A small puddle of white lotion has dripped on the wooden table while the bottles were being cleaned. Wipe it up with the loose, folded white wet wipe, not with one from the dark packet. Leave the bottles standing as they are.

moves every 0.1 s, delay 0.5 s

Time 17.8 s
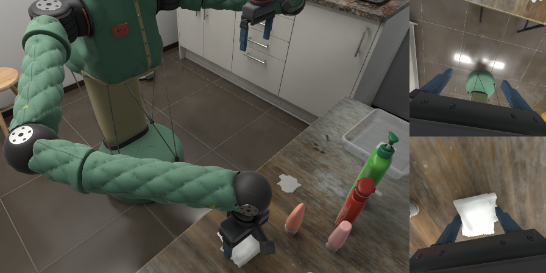C544 R524675331500600500421500439077e401619364 L544610474500600499428500431110e594609574

hold
R499499500500500500494
hold
hold
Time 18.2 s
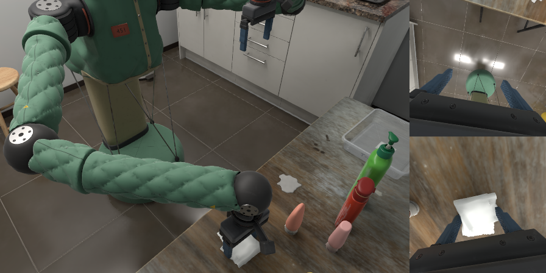C544 R524675331500600500421500439077e401619364 L544610474500600499428500431110e594609574

hold
R499498501500500500493
hold
R499499501500500500497
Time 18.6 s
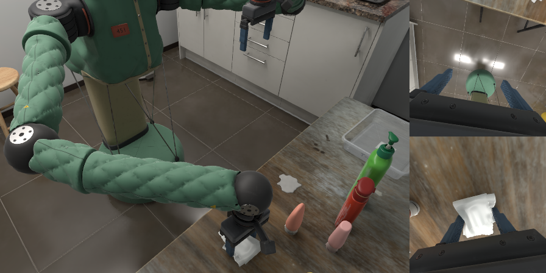C544 R524675331500600500421500439064e402619365 L544610474500600499428500431110e594609574

hold
hold
hold
R499498500500500500493
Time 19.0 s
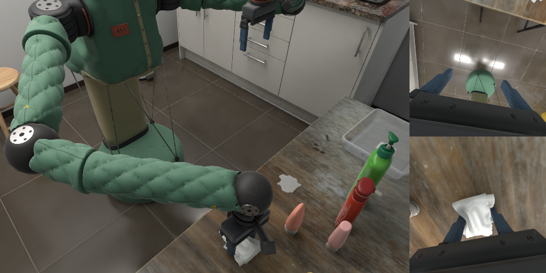C544 R524675331500600500420500439057e402619365 L544610474500600499428500431110e594609574

hold
R499499501500500499496
R499499501
R499498500500500500500
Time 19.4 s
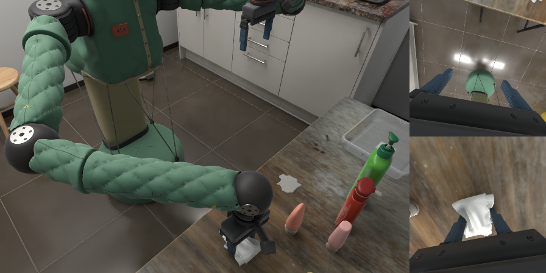C544 R524676331499600500421499439054e402619365 L544610474500600499428500431110e594609574

hold
R499499501500500500493
R499499501
R499498501500500500497
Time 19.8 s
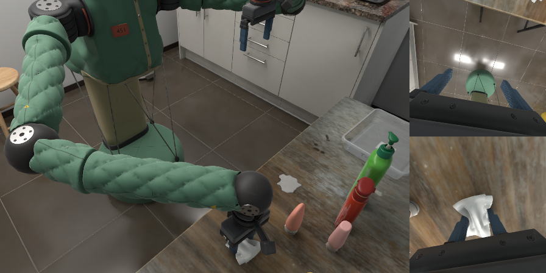C544 R524676331500600500421500439043e401619364 L544610474500600499428500431110e594609574

hold
hold
hold
hold
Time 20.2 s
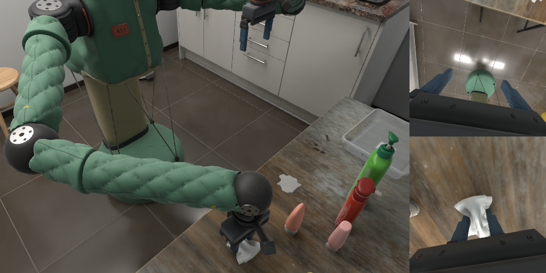C544 R524676331500600500421500439036e401619365 L544610474500600499428500431110e594609574

R499499500500500500493
hold
R499499501500500500493
hold
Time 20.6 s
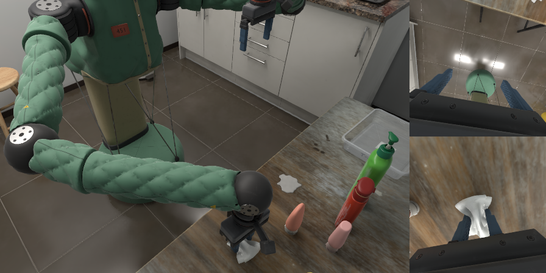C544 R524675331500600500421500439033e401619365 L544610474500600499428500431110e594609574

hold
hold
R499498500500500500493
hold
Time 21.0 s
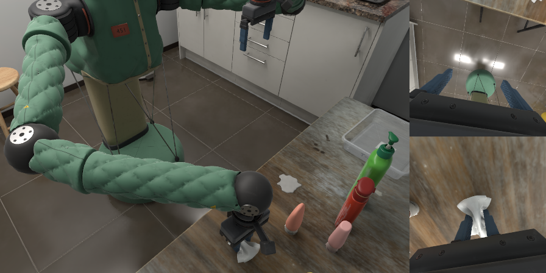C544 R524675331499600500421500439026e402619365 L544610474500600499428500431110e594609574

R500499501500500499495
hold
R499498500500500500497
hold
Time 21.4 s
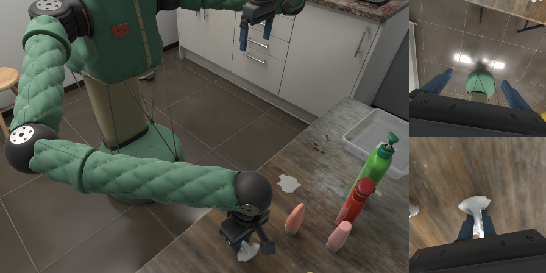C544 R524676331499600500421500439019e402619365 L544610474500600499428500431110e594609574

hold
R499499501
hold
hold
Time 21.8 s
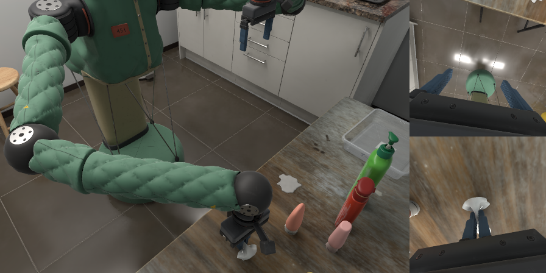C544 R524675331500600500421500439006e401619364 L544610474500600500428500431110e594609574

R499497501
R499494501
R498490502
R498487504
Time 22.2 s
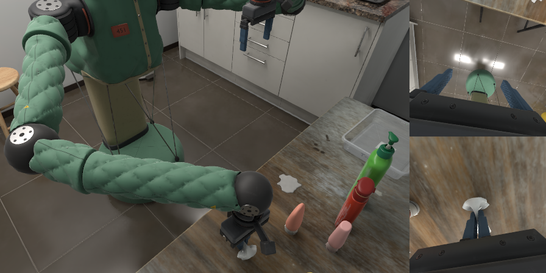C544 R524675331500600500421500439005e402619365 L544610474500600499428500431110e594609574

R498485506
R499482508e506494501
R501481511e507493501
R503481514e511493501
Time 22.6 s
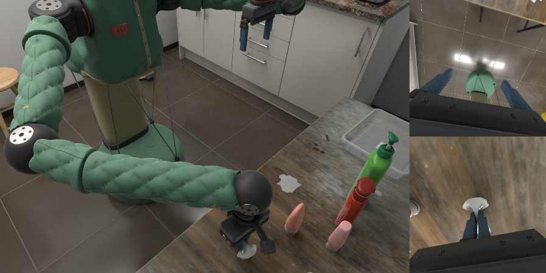C544 R524675331500600500421500439005e401619364 L544610474500600500428500431110e594609574

R505483518e512496502
R507483521
R509488524
R512492526
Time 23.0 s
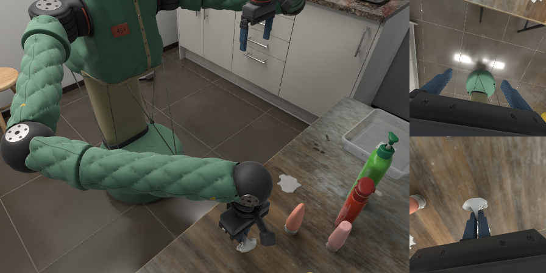C544 R524669334500600500421500439005e400617364 L544610474500600500428500431110e594608574

R514495527
R516498528
R519503527
R521507526e528507509
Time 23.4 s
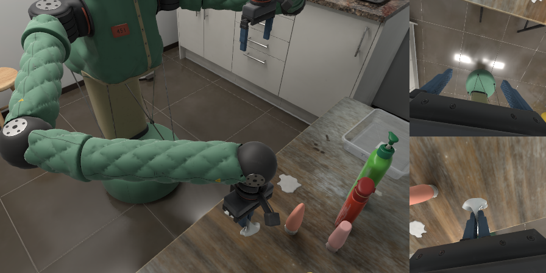C544 R526662341500600500420500439005e401613364 L544610474500600499428500431110e594609574

R521509522e527505509
R521510519
R519511515
R517511512
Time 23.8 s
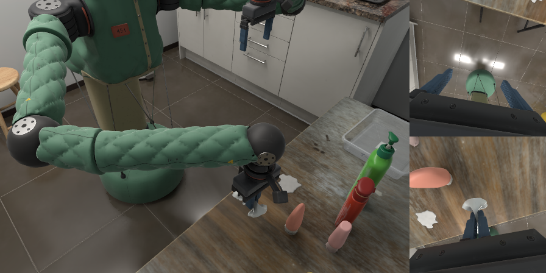C544 R532660352500600500421500439005e406614365 L544610474500600499428500431110e594609574

R514510508
R512509506
R508506504
R504503502
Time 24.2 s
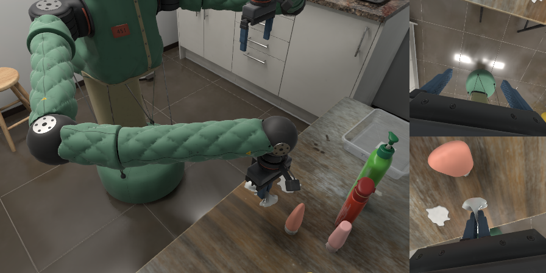C544 R542665362499600500421500439005e415615368 L544610474500600499428500431110e594609574

hold
R499499500
hold
hold
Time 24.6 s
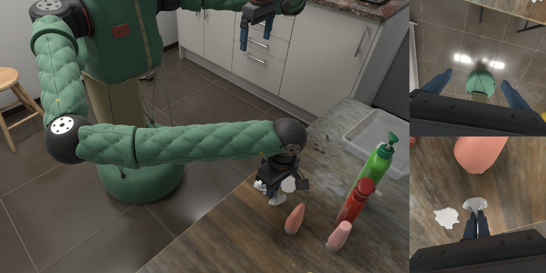C544 R549670365500600500421500439005e422618371 L544610474500600499428500431110e594609574

hold
hold
R500503500
R501506500
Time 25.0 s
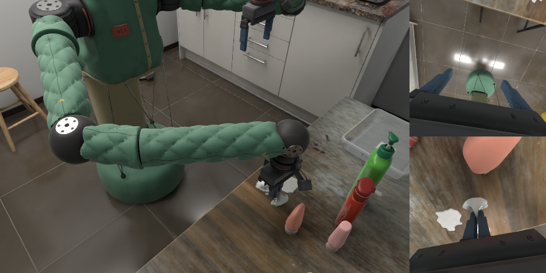C544 R550671366500600500421500439005e423619371 L544610474500600499428500431110e594609574

R502508501
R503507502
R503506503
R504503504
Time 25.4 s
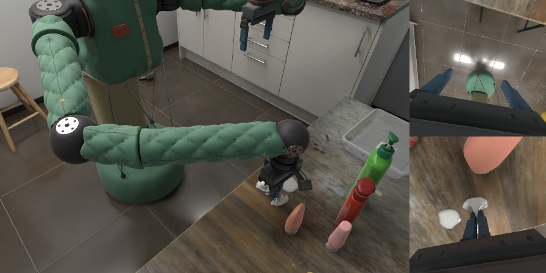C544 R550671366500600500421500439005e424619372 L544610474500600499428500431110e594609574

R505501506
R505500507
R506500507
R506500506e514501507
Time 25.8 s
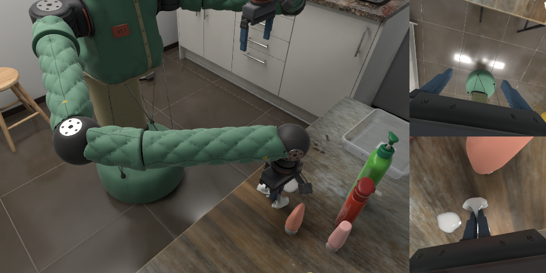C544 R552675366499600500421500439005e425621372 L544610474500600499428500431110e594609574

R506500507e514500507
R506500507
R506500507
R506499507
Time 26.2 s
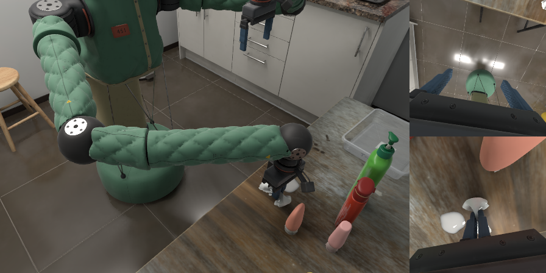C544 R554676368500600500421500439005e427621374 L544610474500600499428500431110e594609574

R506499507
R506499507
R505499507
R505499507
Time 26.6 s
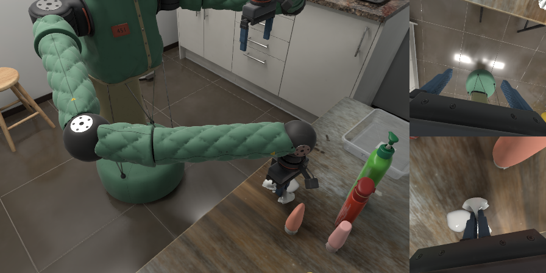C544 R557676371500600500421500439005e430620375 L544610474500600499428500431110e594609574

R505499507
R506500507
R506500506
R506500507
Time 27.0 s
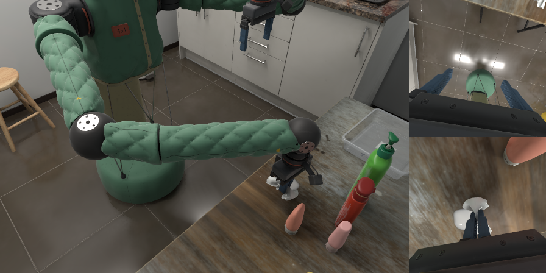C544 R560676374500600500420500439005e433620377 L544610474500600499428500431110e594609574

R506500507
R506500507
R506500507
R506500507
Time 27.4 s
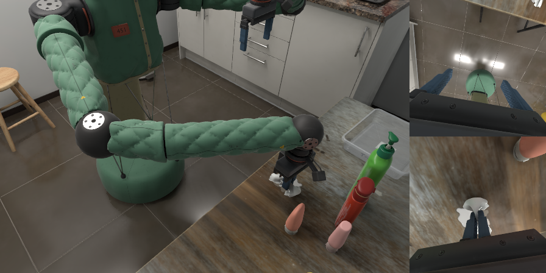C544 R563676376500600500421500439005e436621378 L544610474500600499428500431110e594609574

R506499507
R506499507
R506499507e514501509
R506499506e513500509
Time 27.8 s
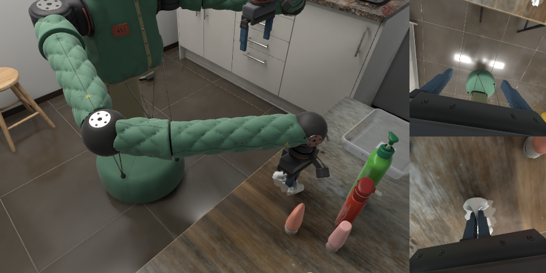C544 R566676379500600500421500439005e439621380 L544610474500600499428500431110e594609574

R506499506
R505499507
R506499508
R506499508
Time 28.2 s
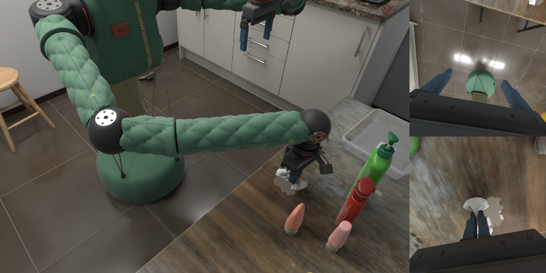C544 R569676382499600500421500439005e442621382 L544610474500600499428500431110e594609574

R505499507
R505499506
R505499506
R505499506
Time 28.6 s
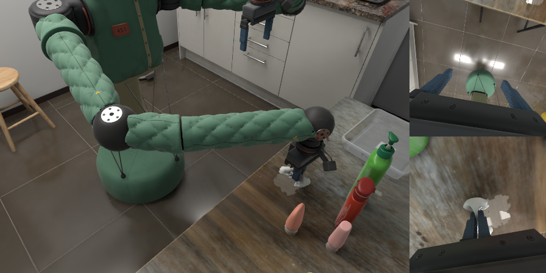C544 R572676385500600500421500439005e445620383 L544610474500600499428500431110e594608574

R503499504
hold
hold
hold
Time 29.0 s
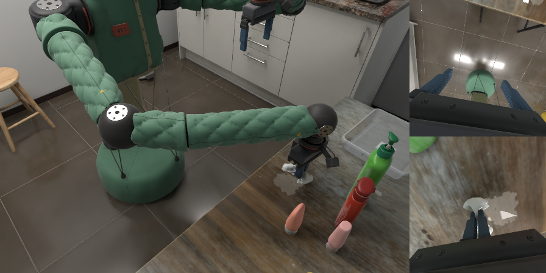C544 R575676387500600500421500439005e448620385 L544610474500600499428500431110e594608574

R495500499
R493501497
R491501495
R491501493
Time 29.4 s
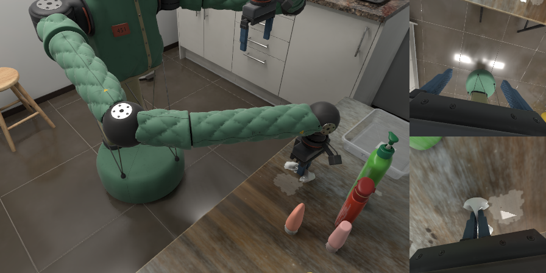C544 R577676389500600500421500439005e450620387 L544610474500600499428500431110e594608574

R491501492
R491501492
R491501492e499502500
R490501492e499500499
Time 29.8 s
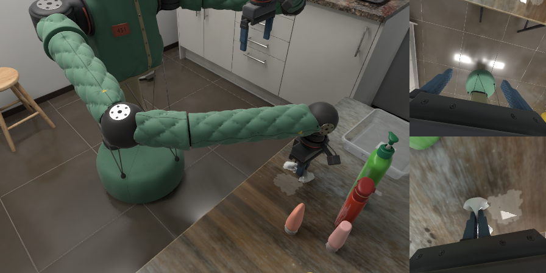C544 R576676389500600500421500439005e449621386 L544610474500600499428500431110e594608574

R490501492
R490501492
R490501492
R490501492
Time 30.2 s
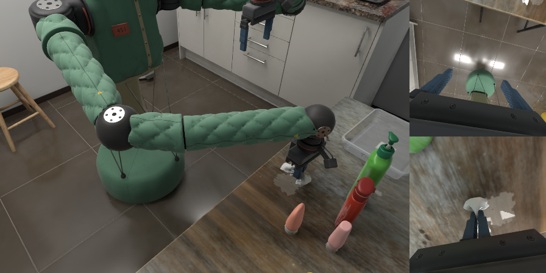C544 R573676386500600500421500439005e446621384 L544610474500600499428500431110e594608574

R490500492
R491500493
R491500493
R490500493
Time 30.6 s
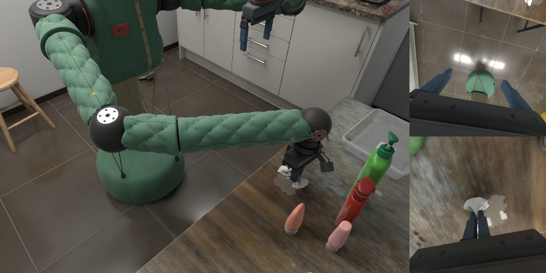C544 R570676383500600500421500439005e442620382 L544610474500600499428500431110e594609574

R490500493
R491501493
R491501493
R491501492
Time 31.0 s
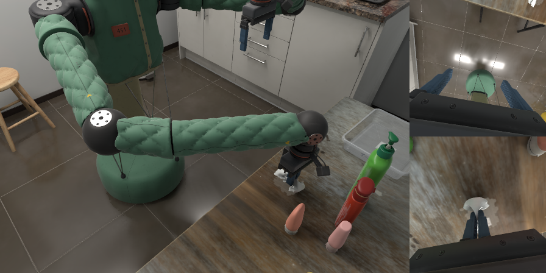C544 R566676380500600500421500439005e439621380 L544610474500600499428500431110e594609574

R491501492
R491501492
R491501492
R491501492
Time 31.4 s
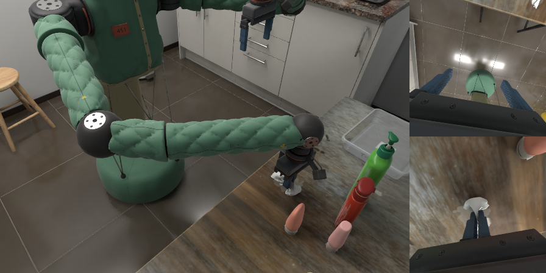C544 R563676377500600500421500439005e436621378 L544610474500600499428500431110e594609574

R490501493
R490500493e498499499
R490500492e500501500
R490501492e499503500
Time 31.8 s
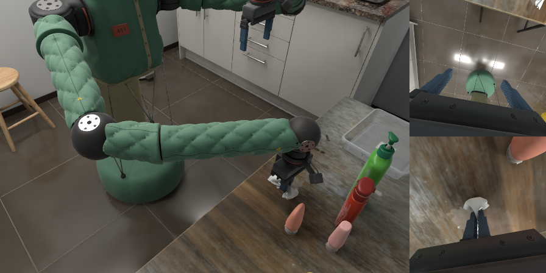C544 R560676374500600500421500439005e433621377 L544610474500600499428500431110e594609574

R490501493
R490500493
R490500492
R491501493
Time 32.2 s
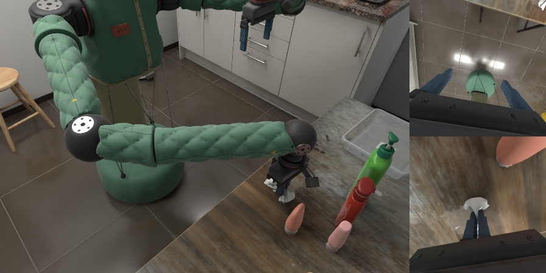C544 R557676371500600500421500439005e430621375 L544610474500600499428500431110e594609574

R494500495
hold
hold
hold
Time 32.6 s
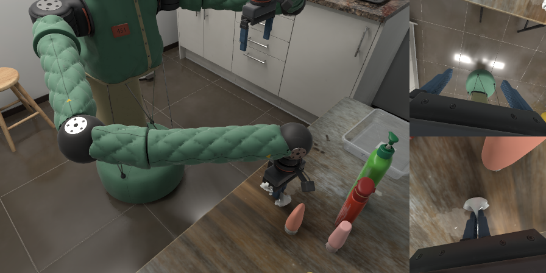C544 R554676368500600500421500439005e427620373 L544610474500600499428500431110e594609574

R500500502
R502500505
R503500507
R504500508
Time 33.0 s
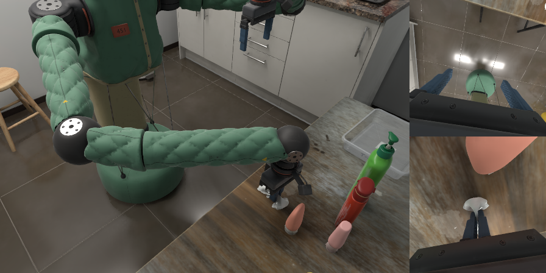C544 R552676366500600500421500439005e425621372 L544610474500600499428500431110e594609574

R504500508
R504500508
R504500507
R504500508
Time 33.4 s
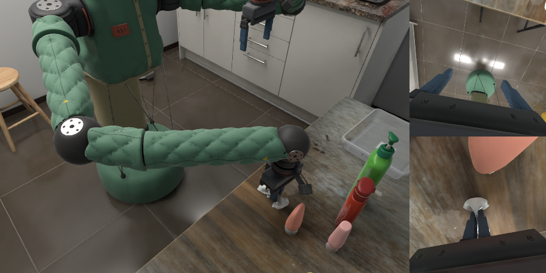C544 R552676367500600500420500439005e425621373 L544610474500600499428500431110e594609574

R505500508
R506500509
R507500509
R507501509
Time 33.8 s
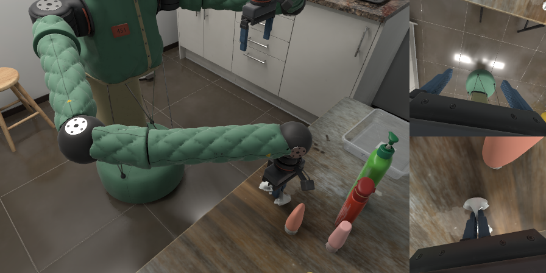C544 R554676370500600500421499439005e427621374 L544610474500600499428500431110e594609574

R507501509
R507501509
R508501509e514500508
R508501509e516502509
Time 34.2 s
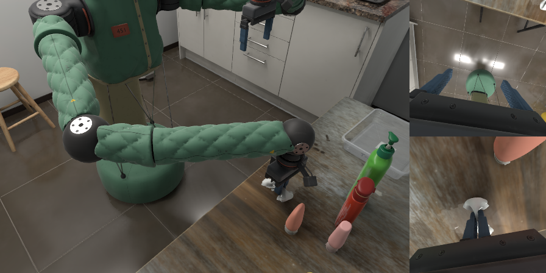C544 R557676372500600500420499439005e430621375 L544610474500600499428500431110e594609574

R508501510e515504509
R508501510
R508501510
R508501510
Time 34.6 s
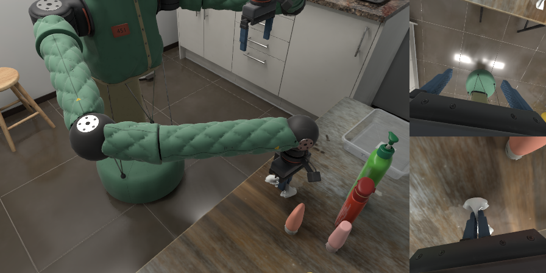C544 R560676376499600500420499439005e433621377 L544610474500600499428500431110e594609574

R508501509
R507501509
R507501509
R507500509
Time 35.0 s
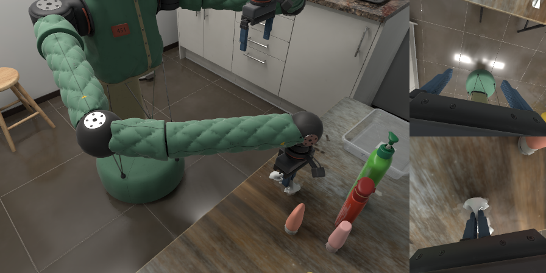C544 R564676379499600500420499439005e437621378 L544610474500600499428500431110e594609574

R507501508
R506501507
R506501508
R506501508
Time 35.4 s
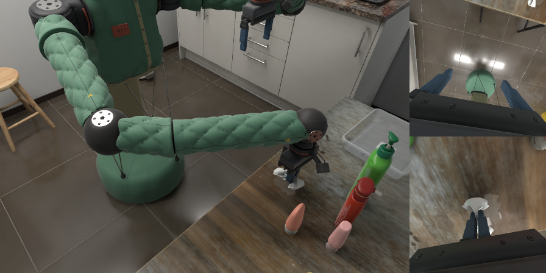C544 R567676383499600500421499439005e440621381 L544610474500600499428500431110e594609574

R506500507
R505500506
R505500506
R505501506
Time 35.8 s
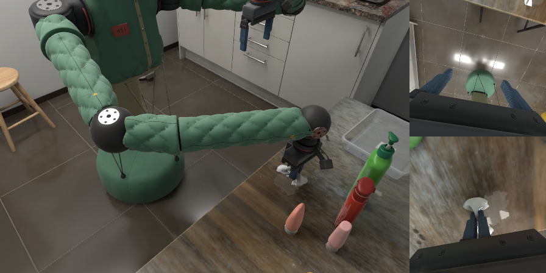C544 R570676386499600500420499439005e444621383 L544610474500600499428500431110e594609574

R504501506e511500508
R503501505
R501501502
R497501499
